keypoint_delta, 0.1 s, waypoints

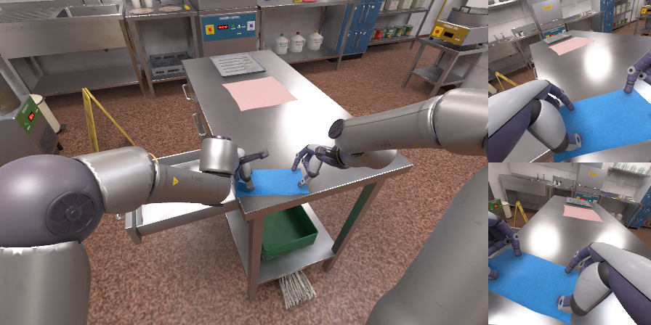R 168 524 497, -40 92 -4, -3 3 100, 23, tips 16 19 137, 25 82 138, 6 36 99, -11 31 88. L 15 530 488, 34 94 3, 20 -4 -98, 24, tips 16 -20 137, 25 -83 138, 6 -36 98, -11 -31 88. Camera 1449, 0 69 73, 100 0 0

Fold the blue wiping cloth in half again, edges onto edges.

R500501501500500503500500494t500500500i500500500m500500500r500500499 L500502500499499504501499496t500500500i500500500m500500500r500500500
